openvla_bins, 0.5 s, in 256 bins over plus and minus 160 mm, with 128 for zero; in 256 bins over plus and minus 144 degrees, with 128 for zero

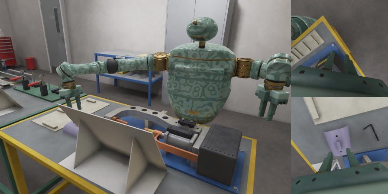R -378 66 1004, 13 95 27, 51 -30 81, 42. L 495 78 770, -2 93 36, 19 36 -91, 30. Base. Camera 545, 2 -93 -36

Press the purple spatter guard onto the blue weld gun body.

129 141 131 128 128 128 98 128 128 128 128 128 128 71 128 128 128
